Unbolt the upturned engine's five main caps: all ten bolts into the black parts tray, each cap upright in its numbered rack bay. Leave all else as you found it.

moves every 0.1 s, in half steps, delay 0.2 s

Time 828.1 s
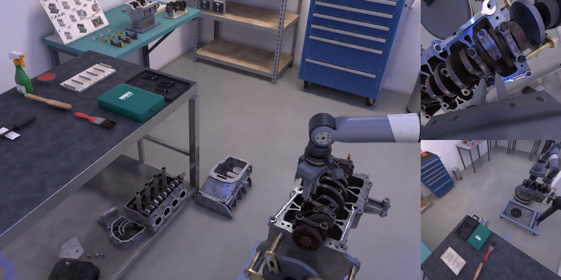C536 R575711468500600500416500445022e656632454

R502496500500608500500
R502496500500606502500
R502498500500608502500
R504498501500608500500
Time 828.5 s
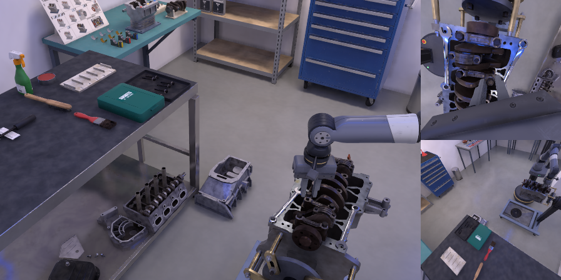C536 R575711468500600500403500523022e656632454

R504498503500600500500
R502498502500564500500
R502498500500522500500
hold
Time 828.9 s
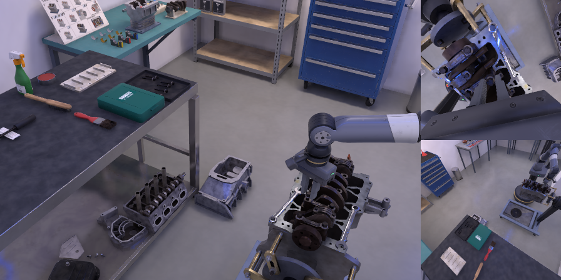C536 R575711468500600500439500579022e656632455

R502498500500500500478
hold
hold
R502498502
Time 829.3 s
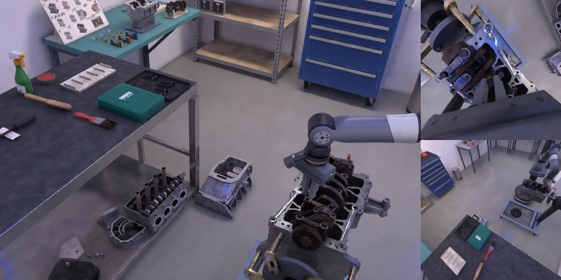C536 R575711468501600500440501580013e655633454

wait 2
R502498502502454502500
R502496502500410502500
R502496502500394500500
R502496502500392500500
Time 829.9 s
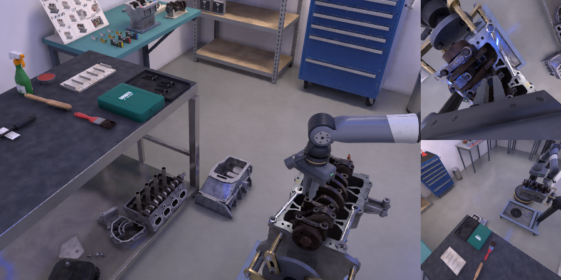C536 R575711468500600500423500564013e656632454

R502496502500390502500
R502496502500390502500
R502498502500392500500
R501498504500392500500
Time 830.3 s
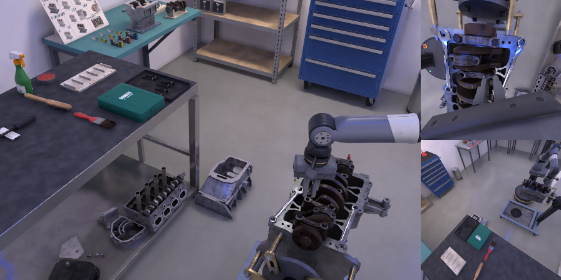C536 R575711468500600500401500490013e656632454

R501498504500392500500
R502498502500390500500
R500498502500392500500
R500498502500390500500
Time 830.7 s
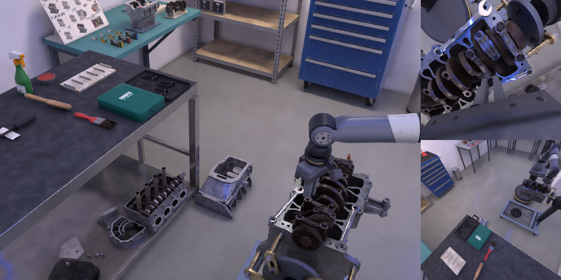C536 R575711468500600500447500415013e656632454

R500498502500390500500
R500498502500392500500
R500498500500390500500
R498498500500390500500
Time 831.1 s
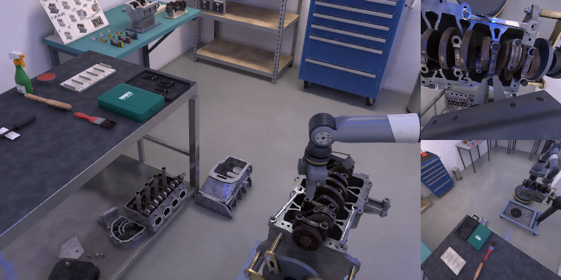C536 R575711468501600500514500401013e656632454

R500498500498392500500
R500498500498392502500
R500498500498390502500
R500498500500392500500
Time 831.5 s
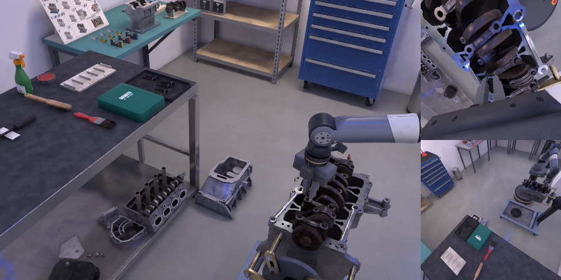C536 R575711468501600500587500451013e656632454

R500498500500392500500
R500498500500392500500
R500498500498392500500
R500498500498390500500
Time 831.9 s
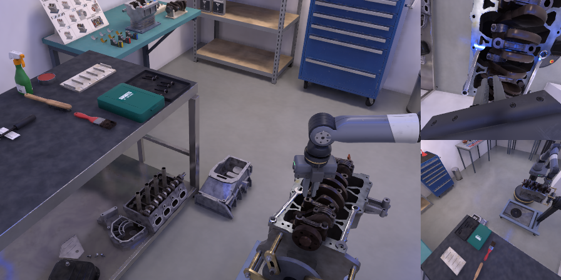C536 R575711468501600501598499518013e656632454

R502498500500392502500
R502498500500398502500
R502498500500436500500
R502498500500476500500
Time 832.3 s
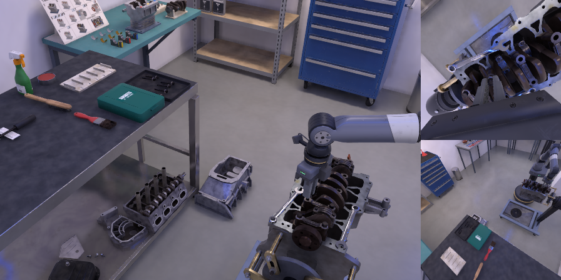C536 R575711468500600500548500588013e656632454

hold
hold
R502498500500502500515
R502498500500502500509
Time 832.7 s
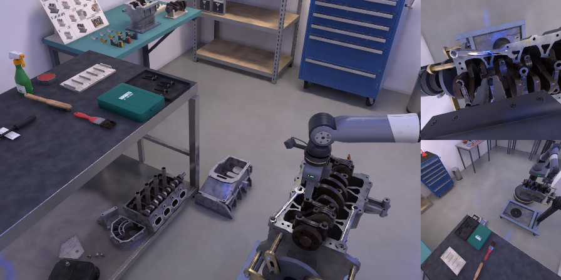C536 R575711468500600500538500593013e656632454

hold
R504498501
R504498501500506500500
R504498501500544500500
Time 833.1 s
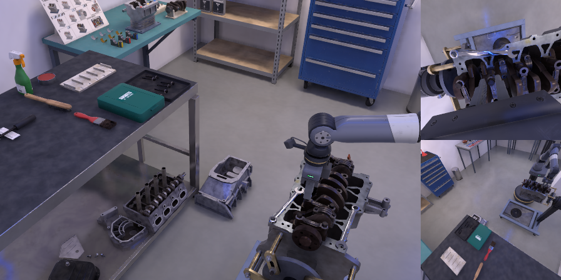C536 R575711468500600500539499592022e656632454

R502498502500584500500
R502498500500604502500
R502498500500608502500
R504498501500608500500
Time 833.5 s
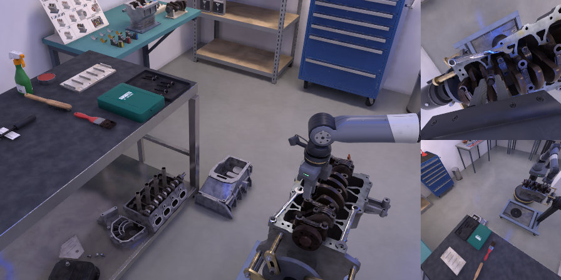C536 R575711468501600500573499569022e656632454

R504498501500608500500
R502498500500606500500
R502498498500608500500
R504498501500608500500
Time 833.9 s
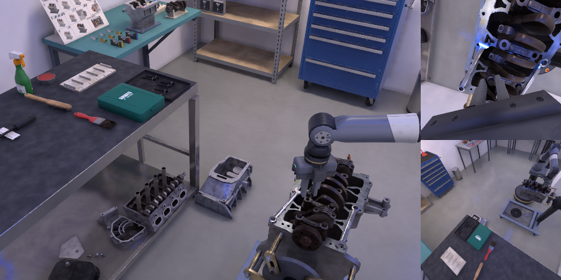C536 R575711468500600500600500495022e656632454

R504496501500608500500
R502498500500608500500
R502498500500608500500
R502498500500606500500
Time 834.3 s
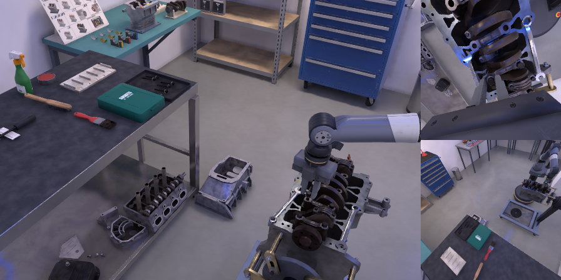C536 R575711468500600500565500424022e656632454

R504498501500608500500
R504498501500608500500
R502498500500608500500
R502498500500608500500
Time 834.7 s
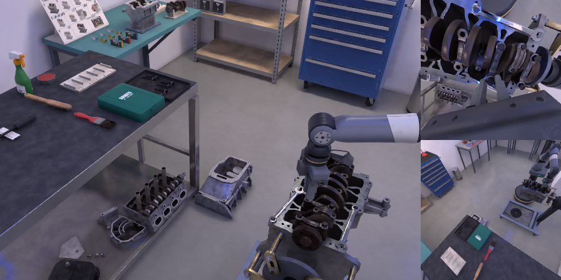C536 R575711468501600500491500400022e656632454

R502498500502606500500
R504498501502608500500
R502498500500608502500
R502498502500608502500
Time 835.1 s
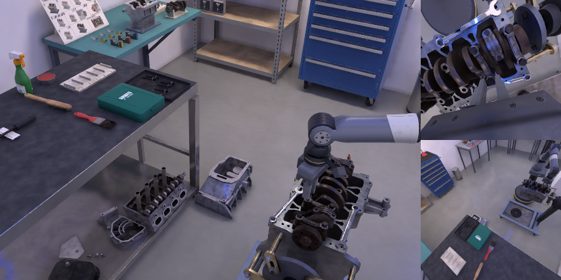C536 R575711468501600500422501437022e655632454

R504498503500608500500
R504498501500608500500
R504498501500606500500
R502498500500608500500
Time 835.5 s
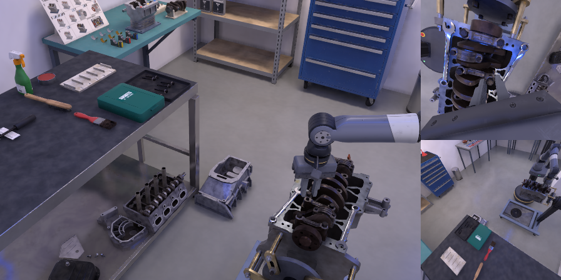C536 R575711468501600500401501513022e656632454

R502500500502602500500
R502498500502564502500
R502498500500524502500
hold
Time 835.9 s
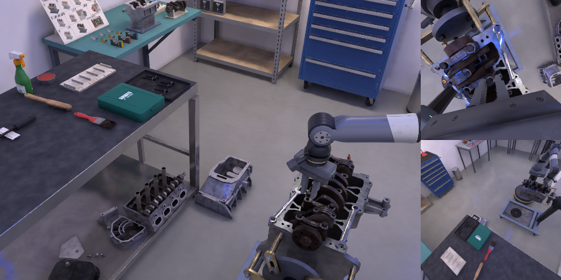C536 R575711468501600500436500577022e656632454

R504500501500498500478
R504498501500498500500
hold
hold
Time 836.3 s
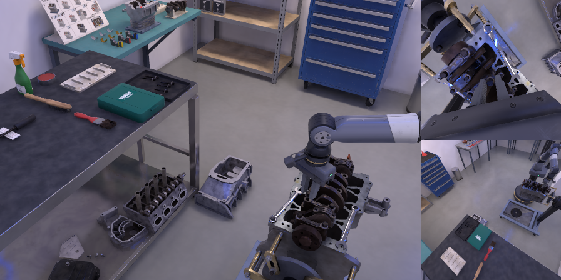C536 R575711468500600500439500579015e656632454

hold
hold
R502498502500456500500
R502498502500410500500
R502496502500394500500
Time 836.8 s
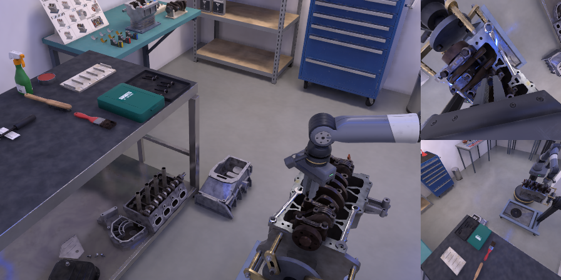C536 R575711468500600500430500571013e656632454

R502496502500392500500
R502496502500392500500
R502496502500390500500
R500496502500390500500
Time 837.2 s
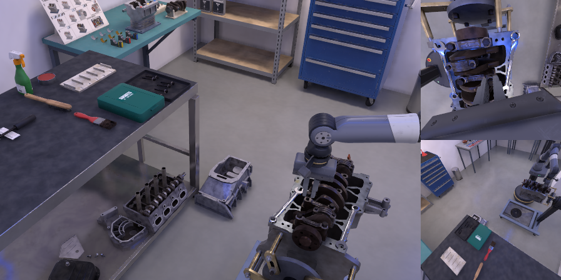C536 R575711468500600500401500510013e656632454

R500496502500390500500
R500496502500392500500
R500496502500392500500
R500496502500390500500
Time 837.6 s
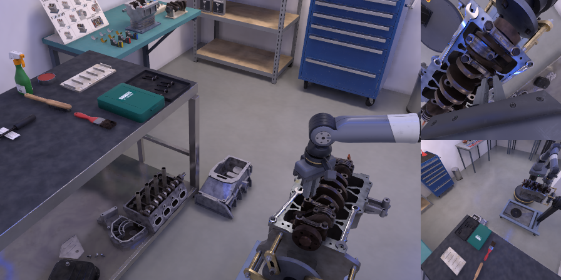C536 R575711468500600500424500435013e656632454

R500496502500390500500
R500496502500390500500
R500496502500390500500
R500496502500392500500
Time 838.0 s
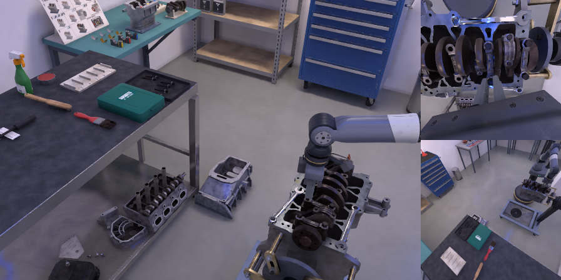C536 R575711468501600500494500400013e656632454

R500496502500390502500
R500496502498390502500
R500496502500392500500
R500496500500390500500
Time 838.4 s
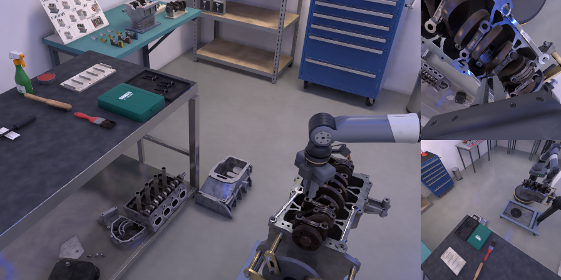C536 R575711468500600500568500427013e656632454

R500496500500392500500
R502496500500390502500
R502496500500390502500
R502496500500392500500
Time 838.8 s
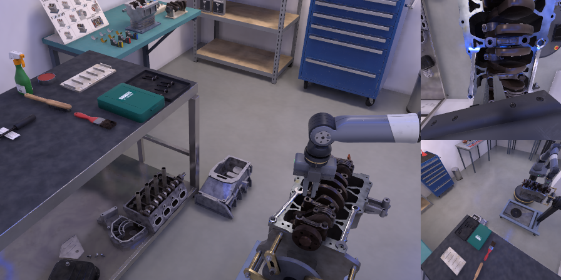C536 R575711468501600500600499498013e656632454

R502496500500394500500
R502496500500392500500
R502496500498400500500
R502496500498438500500
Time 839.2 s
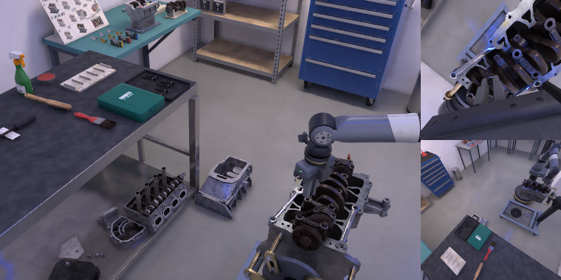C536 R575711468500600501570500572013e656632454

R502496500500478500500
hold
hold
R502496500500500500515
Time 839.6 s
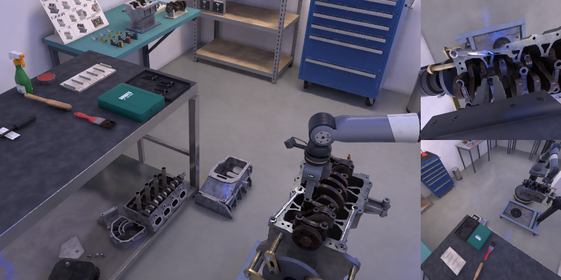C536 R575711468500600500538500592013e656632454

R502496500500500500509
hold
hold
R502500500500524500500
